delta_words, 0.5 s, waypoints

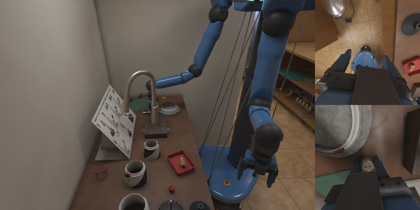R -67 767 1168, 0 100 0, -7 0 -100, 41. L 345 634 473, 0 100 0, -93 0 36, 94. Base. Camera 780, -2 51 86, 100 4 0

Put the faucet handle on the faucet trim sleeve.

R up 5 close 10 L right 0 cw 1 B500500500
